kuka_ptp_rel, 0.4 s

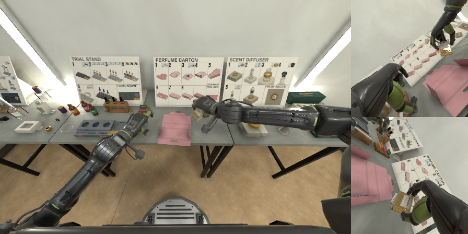R joints 91 50 -107 117 23 -44 55, 538 -131 103, 46 -7 -89, 70 64 32, 47, tips 15 16 125, 23 78 126, 6 78 125, -10 43 56, -22 42 51. L joints 4 37 -24 131 8 -40 29, 468 123 93, 60 -27 -75, -69 31 -66, 38, tips 15 -11 114, 15 -83 115, 6 -43 75, -10 -40 66, -21 -39 60. Torso joints 330. Base. Camera 101 -1 537, 68 0 -74, 0 -100 0

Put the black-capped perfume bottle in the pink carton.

R: PTP_REL {A1 -3.11, A2 -3.70, A3 5.44, A4 0.85, A5 5.17, A6 -7.35, A7 11.77}
R: GRIP(32.0)
R: SET_thumb({thumb_x -1.2, thumb_y -0.8, thumb_z -0.1})
L: GRIP(38.4)
